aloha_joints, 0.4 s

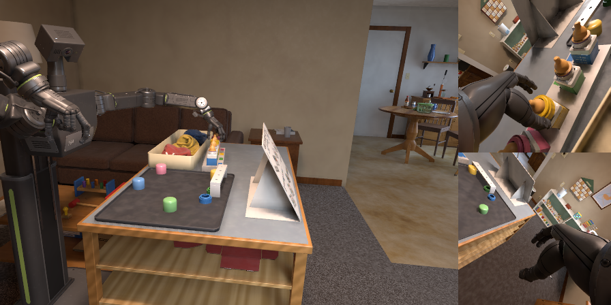R joints 30 127 -24 101 138 -60 -26, 384 -472 333, 0 0 -100, 96 29 0, 56, tips 13 5 105, 20 74 105, 5 74 105, -9 34 55, -18 33 50. L joints 97 66 -105 59 118 -53 -36, 590 503 121, 0 -1 -100, -94 34 0, 63, tips 13 -1 105, 20 -77 106, 5 -77 106, -8 -34 55, -18 -33 48. Torso joints 669. Base. Camera 839 -1154 521, -10 96 -27, 99 11 4
[1.695, 1.159, -1.831, 1.032, 2.059, -0.920, -0.631, 0.78, 0.013, -0.001, 0.105, 0.020, -0.077, 0.106, 0.005, -0.077, 0.106, -0.008, -0.034, 0.055, -0.018, -0.033, 0.048, 0.525, 2.210, -0.427, 1.771, 2.401, -1.039, -0.446, 0.70, 0.013, 0.005, 0.105, 0.020, 0.074, 0.105, 0.005, 0.074, 0.105, -0.009, 0.034, 0.055, -0.018, 0.033, 0.050, 0.669, 0.000, 0.000, 0.000]

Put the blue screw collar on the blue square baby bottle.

[1.847, 1.142, -1.876, 1.297, 1.877, -0.927, -0.297, 0.79, 0.013, -0.001, 0.105, 0.020, -0.078, 0.106, 0.005, -0.077, 0.106, -0.008, -0.034, 0.055, -0.018, -0.033, 0.049, 0.524, 2.209, -0.427, 1.771, 2.401, -1.038, -0.446, 0.70, 0.013, 0.005, 0.105, 0.020, 0.073, 0.105, 0.005, 0.074, 0.105, -0.009, 0.034, 0.055, -0.017, 0.033, 0.050, 0.669, 0.000, 0.000, 0.000]
